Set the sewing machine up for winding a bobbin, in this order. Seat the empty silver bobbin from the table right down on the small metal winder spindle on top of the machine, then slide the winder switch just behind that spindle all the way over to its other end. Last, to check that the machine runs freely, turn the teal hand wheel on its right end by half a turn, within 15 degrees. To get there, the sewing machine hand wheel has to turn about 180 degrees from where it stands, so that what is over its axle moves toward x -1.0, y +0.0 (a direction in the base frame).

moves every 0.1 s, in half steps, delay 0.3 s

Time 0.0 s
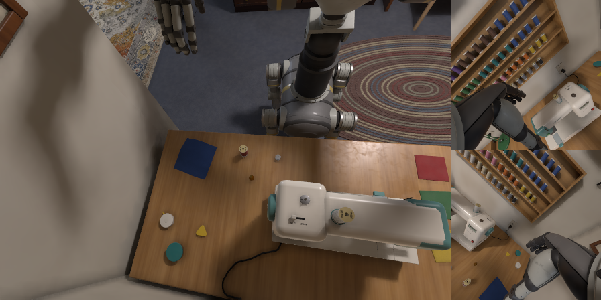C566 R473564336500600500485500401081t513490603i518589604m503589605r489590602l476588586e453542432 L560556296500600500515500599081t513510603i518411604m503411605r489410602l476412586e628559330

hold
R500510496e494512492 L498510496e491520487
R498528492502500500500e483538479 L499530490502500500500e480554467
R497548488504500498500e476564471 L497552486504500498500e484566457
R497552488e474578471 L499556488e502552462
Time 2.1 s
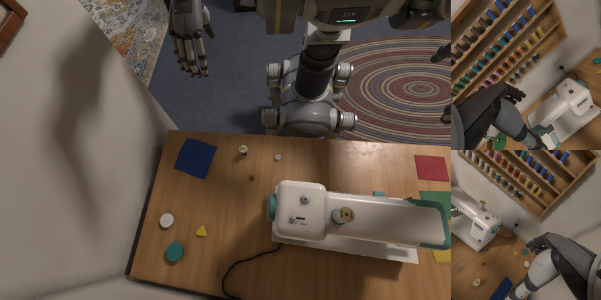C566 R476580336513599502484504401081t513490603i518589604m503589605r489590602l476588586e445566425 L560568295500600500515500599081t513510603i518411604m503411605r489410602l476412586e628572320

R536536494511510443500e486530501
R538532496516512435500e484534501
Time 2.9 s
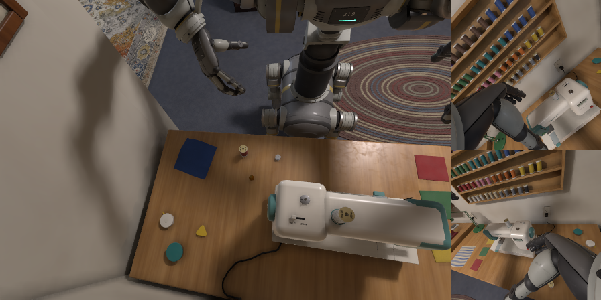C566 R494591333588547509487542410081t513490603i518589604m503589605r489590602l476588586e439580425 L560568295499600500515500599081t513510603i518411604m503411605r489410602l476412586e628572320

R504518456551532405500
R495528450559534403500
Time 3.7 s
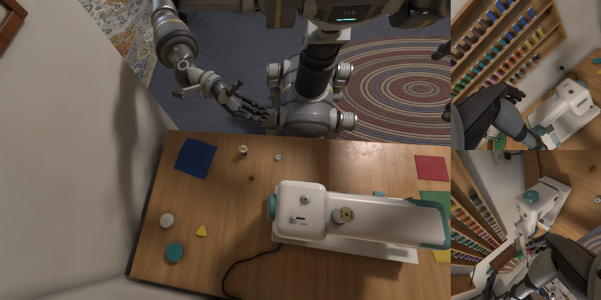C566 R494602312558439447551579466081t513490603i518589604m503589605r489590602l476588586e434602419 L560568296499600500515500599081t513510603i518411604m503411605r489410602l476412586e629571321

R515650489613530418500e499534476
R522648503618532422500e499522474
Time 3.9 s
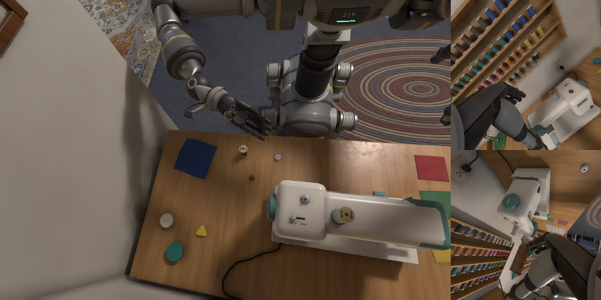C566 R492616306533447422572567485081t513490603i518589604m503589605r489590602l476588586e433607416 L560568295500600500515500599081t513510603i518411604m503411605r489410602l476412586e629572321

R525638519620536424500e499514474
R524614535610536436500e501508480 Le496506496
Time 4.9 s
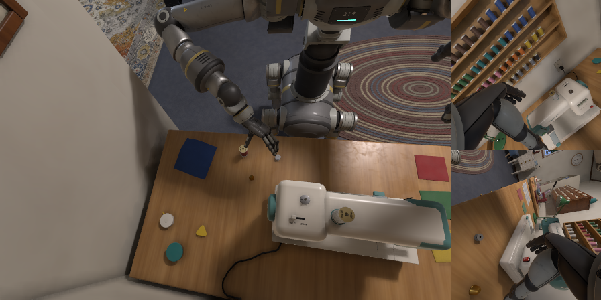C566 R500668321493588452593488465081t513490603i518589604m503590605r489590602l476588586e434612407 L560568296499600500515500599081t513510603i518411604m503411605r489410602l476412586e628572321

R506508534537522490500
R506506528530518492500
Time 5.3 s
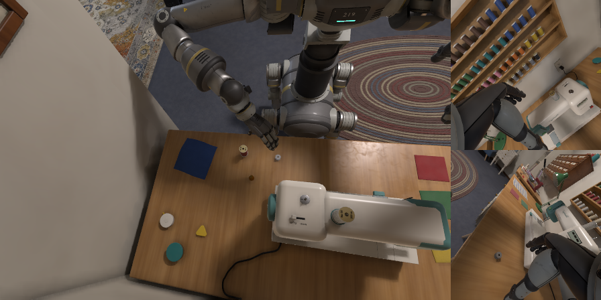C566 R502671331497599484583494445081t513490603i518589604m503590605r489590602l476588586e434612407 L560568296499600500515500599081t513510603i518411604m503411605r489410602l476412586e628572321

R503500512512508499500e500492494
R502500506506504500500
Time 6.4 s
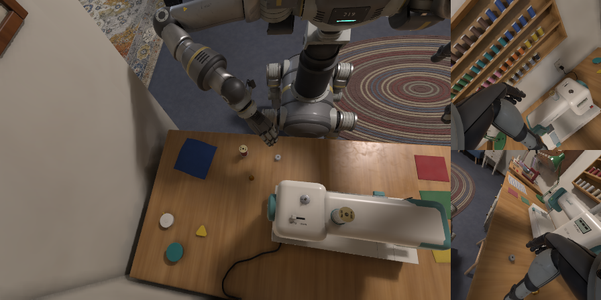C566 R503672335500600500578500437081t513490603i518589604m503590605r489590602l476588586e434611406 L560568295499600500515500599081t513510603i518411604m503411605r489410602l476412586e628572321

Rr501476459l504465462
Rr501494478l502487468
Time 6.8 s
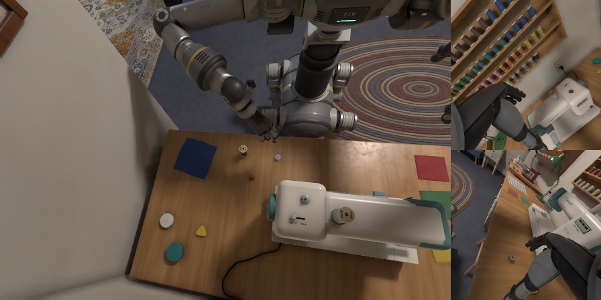C566 R503672335500600500578500437081t513490603i520589604m505589605r491535572l482537576e434611406 L560568295499600500515500599081t513510603i518411604m503411605r489410602l476412586e628572321

R504506496t500503501i500494501m500497500r500501496l500500497
R513522487t500506501i500491501m500493500
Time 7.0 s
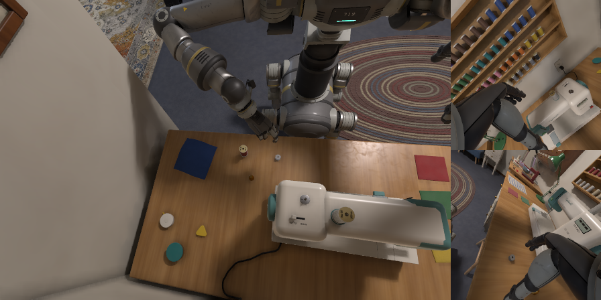C566 R503672335500600500578500437081t513489603i520589604m505589605r492533559l482532554e434611406 L560568295499600500515500599081t513510603i518411604m503411605r489410602l476412586e628572321

R521540477t500509501i500489500m500491500
R528554469t500510500i500490500m500490500
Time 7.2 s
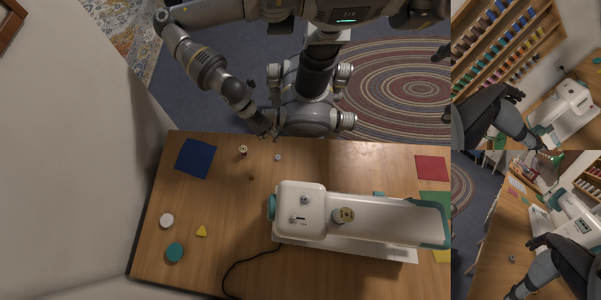C566 R503672335500600500578500437081t513489603i520589604m505589605r491533558l482533552e434611405 L560568295499600500515500599081t513510603i518411604m503411605r489410602l476412586e628572321

R530562466t500511500i500490500m500489500
R532564466t500511500i500490500m500489500
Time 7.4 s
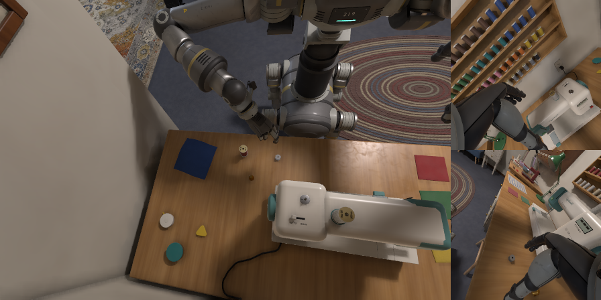C566 R504675334500600500578500437076t513494604i520581605m505584605r491534556l482532550e434613401 L560568296499600500515500599081t513510603i518411604m503411605r489410602l476412586e628572321

R532560468t500511500i500495500m500489500
R527550473500500500500t500505500i500495500m500495500
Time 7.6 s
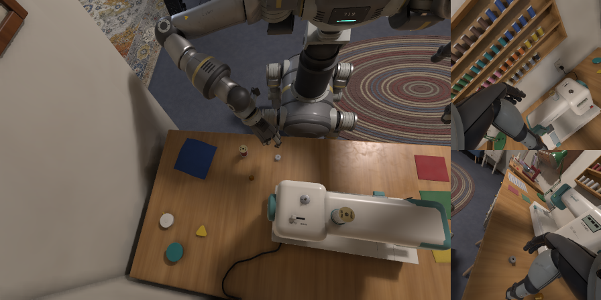C566 R508681330500600500578500437063t513501604i520575605m505578605r491534555l482532550e435617394 L560568295500600500515500599081t513510603i518411604m503411605r489410602l476412586e628572321

R519536479t500504500i500496500m500495500
R511522487t500503500i500496500m500496500
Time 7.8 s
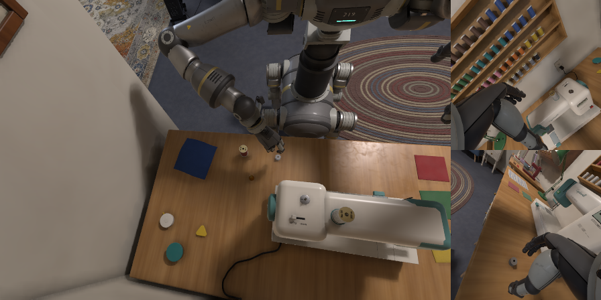C566 R511688326500600500578500437050t513507605i520568605m505571605r491534555l482532550e438621388 L560568295500600500515500599081t513510603i518411604m503411605r489410602l476412586e628572321

R506512492t500504500
R502506498t500506499i500497499m500497499
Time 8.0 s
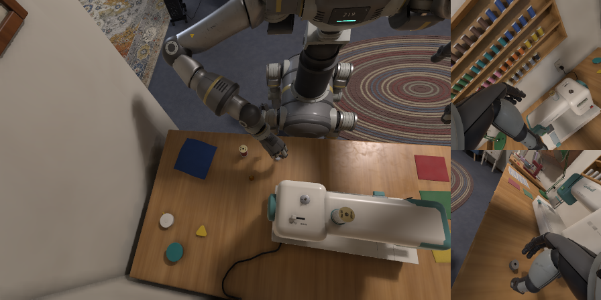C566 R514693324500600500578500437043t513511605i520566605m505567605r491534555l482532550e439624385 L560568295500600500515500599081t513510603i518411604m503411605r489410602l476412586e628572321

Rt499500500i500499500m500499500
Rt499500500i500501500
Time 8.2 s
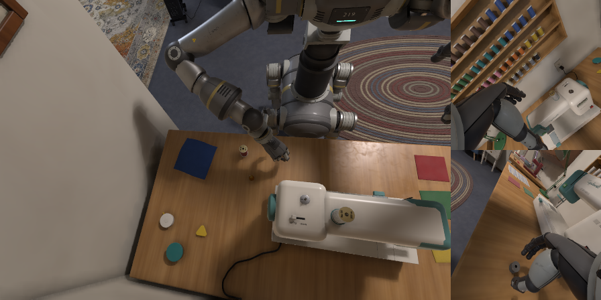C566 R515695323500600500578500437038t513513605i520564605m505564605r491534555l482532550e440625383 L560568295499600500515500599081t513510603i518411604m503411605r489410602l476412586e628572321

Rt500499500m500501500
R502506500
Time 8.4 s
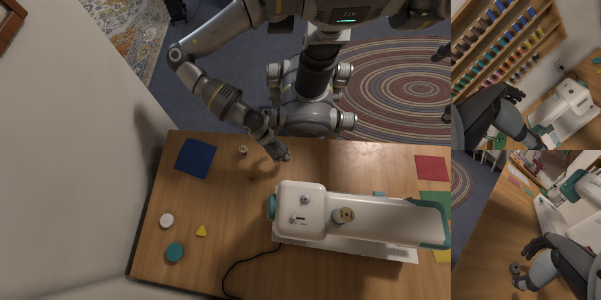C566 R515695322500600500578500437034t513516604i520562605m505563605r491534555l482532550e440625383 L560568295499600500515500599081t513510603i518411604m503411605r489410602l476412586e628572321

R502518498
R502526498
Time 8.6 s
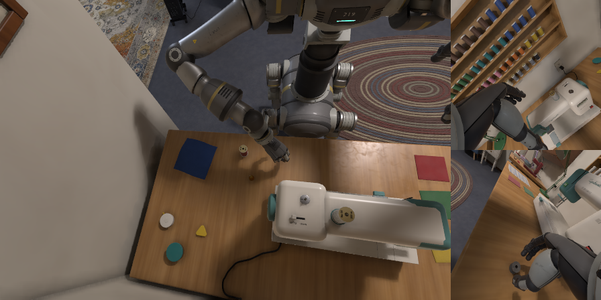C566 R515695322500600500578500437035t512515604i520563605m505563605r491534555l482532550e440625383 L560568295499600500515500599081t513510603i518411604m503411605r489410602l476412586e628572321

R502526498
R502520500
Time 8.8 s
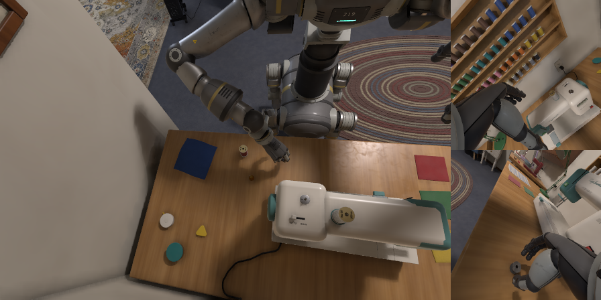C566 R515697322500600500578500437036t513515604i520564605m505563605r491534555l482532550e440626383 L560568296499600500515500599081t513510603i518411604m503411605r489410602l476412586e628572321

R500512500
R500506500
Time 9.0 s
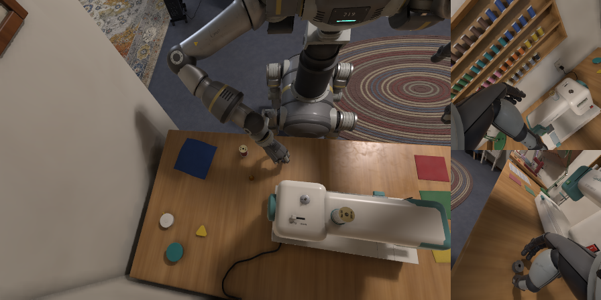C566 R515700322500600500578500437036t513515604i520564605m505563605r491534555l482532550e441627382 L560568295499600500515500599081t513510603i518411604m503411605r489410602l476412586e628572320

hold
hold
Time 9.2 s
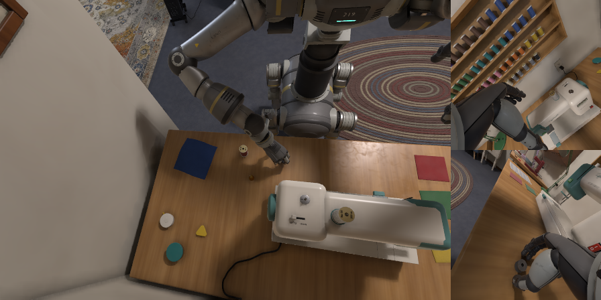C566 R515701322500600500578500437036t513515604i520564605m505563605r491534555l482532550e441628382 L560568295499600500515500599081t513510603i518411604m503411605r489410602l476412586e628572321

hold
Rt500503500i500498500m500498500
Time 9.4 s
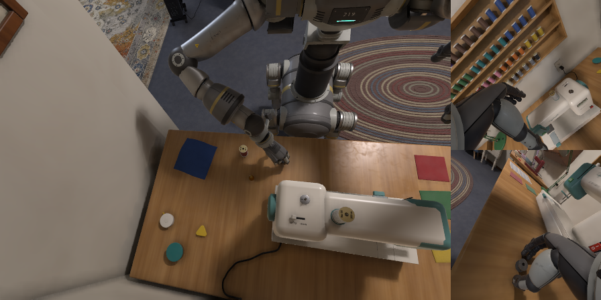C566 R515702322500600500578500437036t513515604i520564605m505563605r491534555l482532550e441628382 L560568295499600500515500599081t513510603i518411604m503411605r489410602l476412586e628572321

Rt500506500i500494500m500494500
Rt500509500i500491500m500491500
Rt500503500i500497500m500497500
Rt500505499i500499499m500499499r500500499l500501499
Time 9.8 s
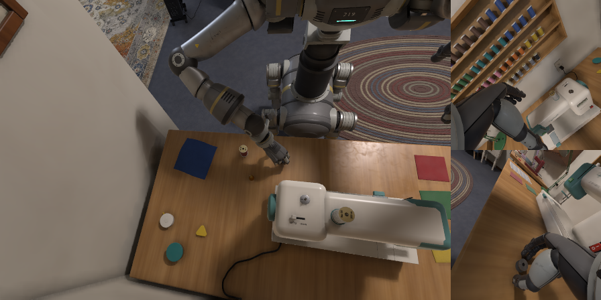C566 R515702322500600500578500437031t513518604i520561605m505561605r491534555l482532550e441628382 L560568295499600500515500599081t513510603i518411604m503411605r489410602l476412586e628572321

Rt500500501i500498500m500499500r500500501
Rt500502501m500496501
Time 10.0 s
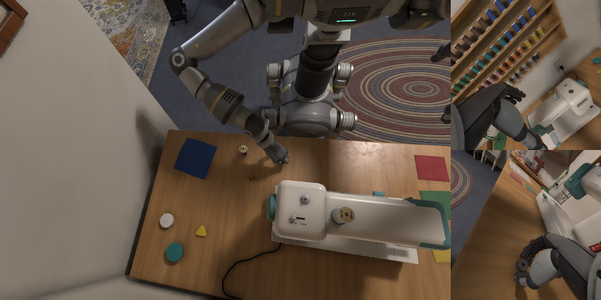C566 R515702322500600500578500437022t513523604i520557605m505557605r491534555l482533550e441628382 L560568295499600500515500599081t513510603i518411604m503411605r489410602l476412586e628572321

Rt500503501i500497501r500500501l501500501
Rt500502499i500501500m500501500
Rt500506498i500498499m500498499r500500499l501500500
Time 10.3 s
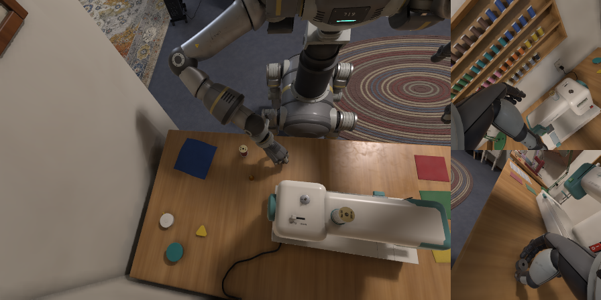C566 R515702322500600500578500437020t513523605i520555605m505555605r491534556l482533549e441628382 L560568295499600500515500599081t513510603i518411604m503411605r489410602l476412586e628572321

Rt501510497i499496499m500496498r500500497l500500498
hold
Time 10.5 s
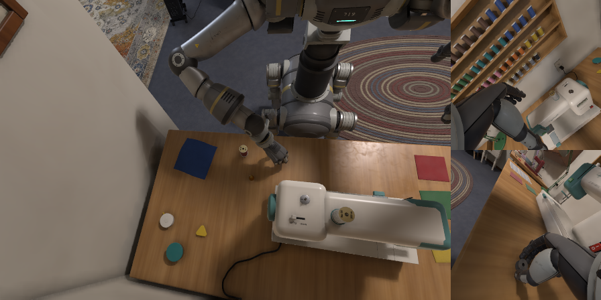C566 R515702322500600500578500437018t513525605i520555605m505554606r491534556l482533550e441628382 L560568295499600500515500599081t513510603i518411604m503411605r489410602l476412586e628572321

Rt500507498l500500498
Ri500496499r500500498l501500498
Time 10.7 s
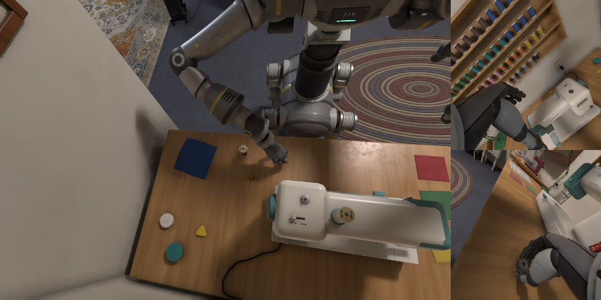C566 R515702322500600500578500437015t513526604i520554605m505554605r492534555l482533549e441628382 L560568295499600500515500599081t513510603i518411604m503411605r489410602l476412586e628572321

Rr500500498
Rm500495498r500500498l500500498
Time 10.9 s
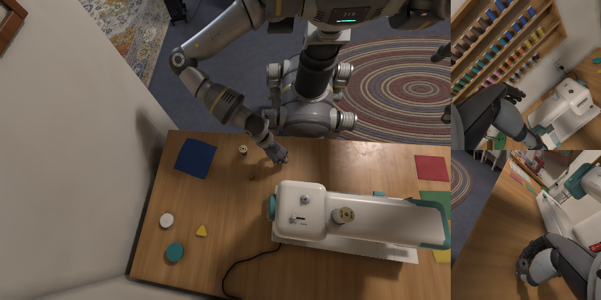C566 R515702322500600500578500437015t513527604i519554605m505554605r492534553l482533548e441628382 L560568295499600500515500599081t513510603i518411604m503411605r489410602l476412586e628572321

hold
Rr500500498l500500498
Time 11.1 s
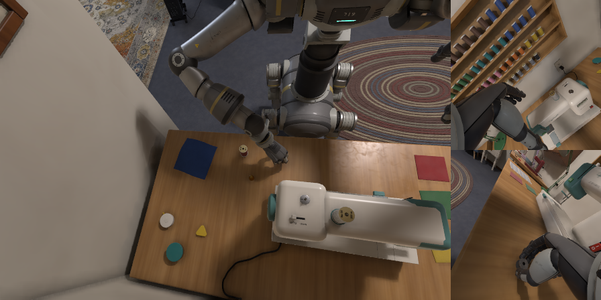C566 R515702322500600500578500437014t513527604i520553605m505554605r492534552l483533547e441628382 L560568295499600500515500599081t513510603i518411604m503411605r489410602l476412586e628572321

Rt500505499i500499500m499496499r500500498
Rt500504499m499497499r500501498l500501499
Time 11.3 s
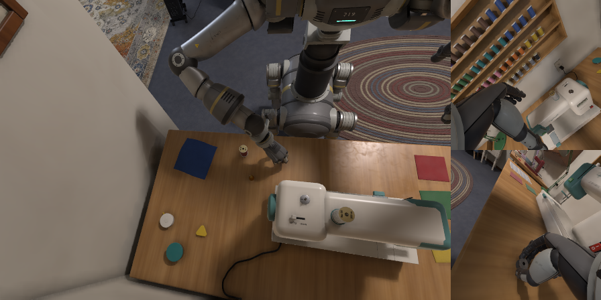C566 R515702322500600500578500437014t513527604i520553605m506554605r492534551l482533546e441628382 L560568295499600500515500599081t513510603i518411604m503411605r489410602l476412586e628572321

hold
hold
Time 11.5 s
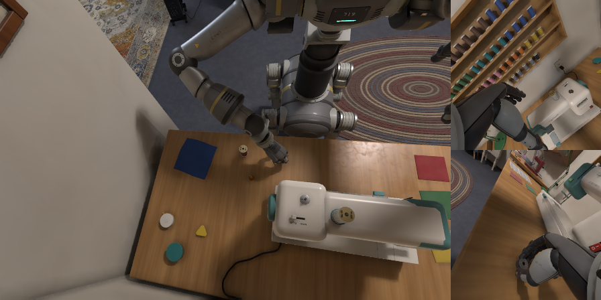C566 R515702322500600500578500437014t513527604i520553605m505554605r492533550l482533545e441628382 L560568295499600500515500599081t513510603i518411604m503411605r489410602l476412586e628572321

R500488500m500496499r500501500
R500468498e494480500
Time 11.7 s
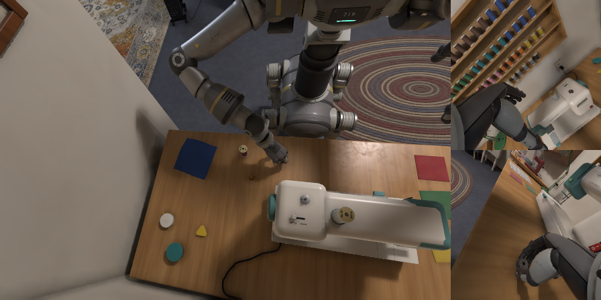C566 R515702322500600500578500437014t513527604i520553605m505554605r492534549l482534544e441628382 L560568295499600500515500599081t513510603i518411604m503411605r489410602l476412586e628572321

R502434494500502500500e492468502
R505408488500506500500e490462501
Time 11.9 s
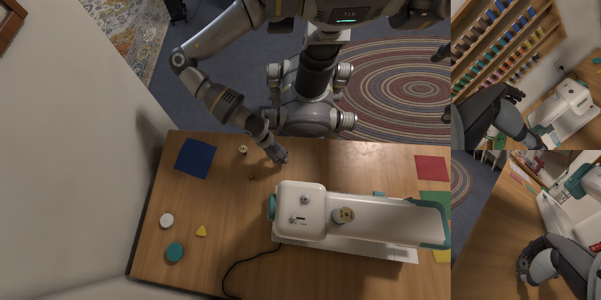C566 R515701322500600500578500437014t513527604i520553605m505554605r492535549l482534544e441628382 L560568295499600500515500599081t513510603i518411604m503411605r489410602l476412586e628572320

R509394482500510500500
R511394477502512500500
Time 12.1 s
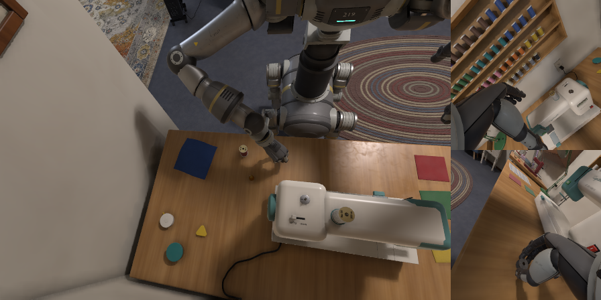C566 R516695322500600500577500437014t513527604i520553605m505554605r492535549l482534544e440624382 L560568295499600500515500599081t513510603i518411604m503411605r489410602l476412586e628572321

R514394471500514500500
R514396469500516500500
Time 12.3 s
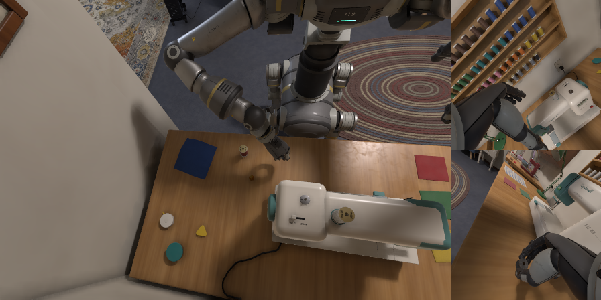C566 R516683320500600500575500434014t513527604i520553605m505554605r492535549l482534544e439620382 L560568296499600500515500599081t513510603i518411604m503411605r489410602l476412586e628572320

R516396469500516500500e510462470
R514396467500516500500e512458467
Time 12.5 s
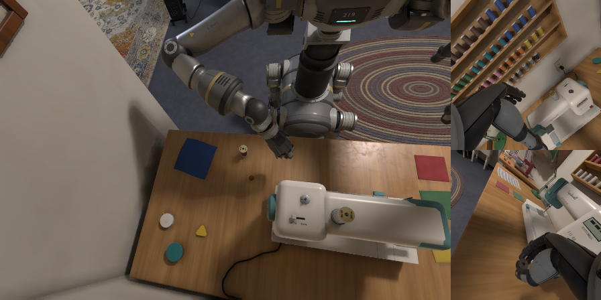C566 R518672317500600500572500430015t513526604i520553605m505554605r492535549l482534544e439617380 L560568295499600500515500599081t513510603i518411604m503411605r489410602l476412586e628572320

R514396463500514500500t499505499i499497499e514458463
R512400459500514500500
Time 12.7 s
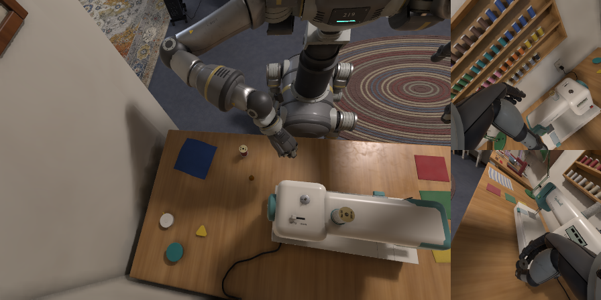C566 R519661314500600500567500426015t513526604i520554605m505554605r492535549l482534544e440613377 L560568295499600500515500599081t513510603i518411604m503411605r489410602l476412586e628572321

R511404449500514500500
R511408445500514500500
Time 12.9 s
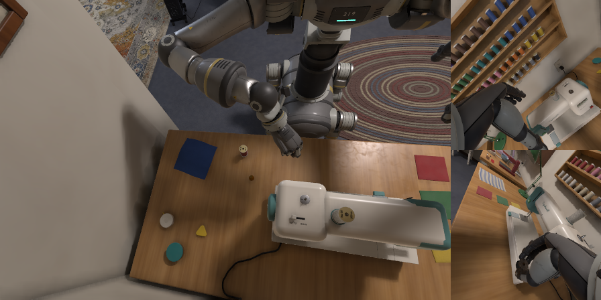C566 R521650310500600500563500422015t513526604i520554605m505554605r492535549l482534544e442609374 L560568296499600500515500599081t513510603i518411604m503411605r489410602l476412586e628572320

R510416434500512500500t500506498
R506428422500510500500e539462448
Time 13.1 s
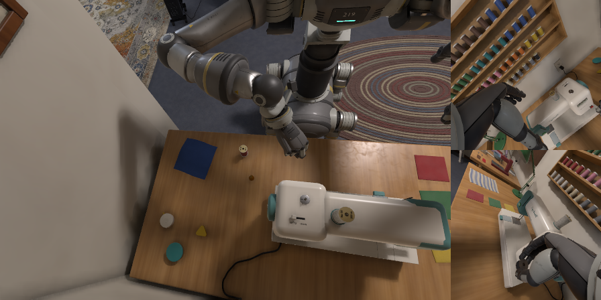C566 R522640305500600500559500419015t512526604i520553605m505553605r492535549l482534544e444605369 L560568295500600500515500599081t513510603i518411604m503411605r489410602l476412586e628572320

R503452406500508500500t500507498r500501499
R499474400
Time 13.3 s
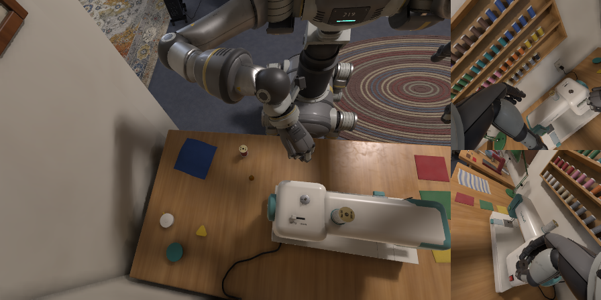C566 R523630298500600500555500417015t512526604i520553605m505553605r492535549l482534544e448601363 L560568296499600500515500599081t513510603i518411604m503411605r489410602l476412586e628572321

R497494410500502500500i499497499l500500499
R496504426t500508498i499496499m500496498l500501499
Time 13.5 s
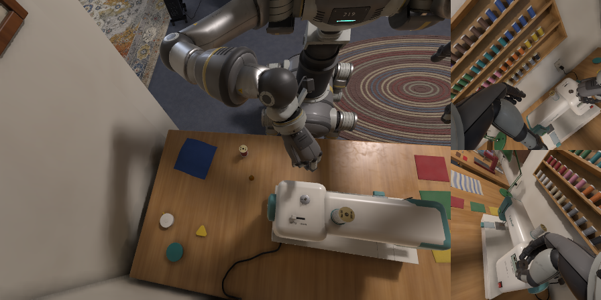C566 R523624288500600500552500415015t512526604i520553605m505554605r492535549l482534544e452598358 L560568296500600500515500599081t513510603i518411604m503411605r489410602l476412586e628572321

R497508448r500500499
R498504468
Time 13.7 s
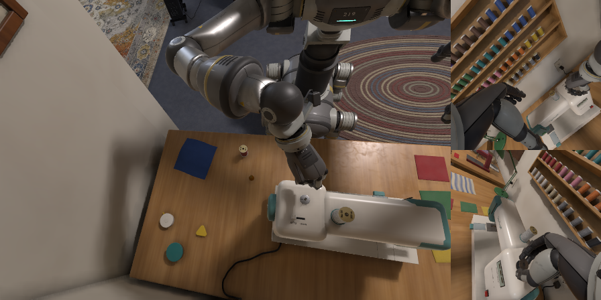C566 R523623278500600501552501415015t512526604i520553605m505554605r492536548l482534544e457598352 L560568295499600500515500599081t513510603i518411604m503411605r489410602l476412586e628572321

R499502484
hold
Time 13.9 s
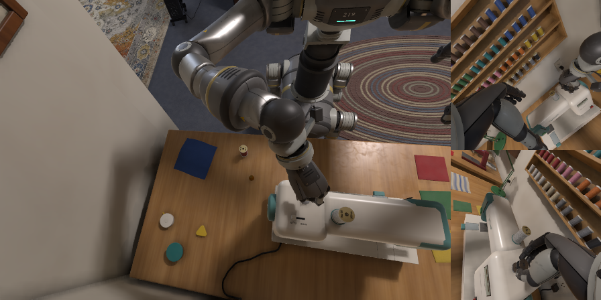C566 R523624272500600501552501414014t512526604i519553605m505553605r492536548l482535543e460599349 L560568295500600500515500599081t513510603i518411604m503411605r489410602l476412586e628572321

hold
hold
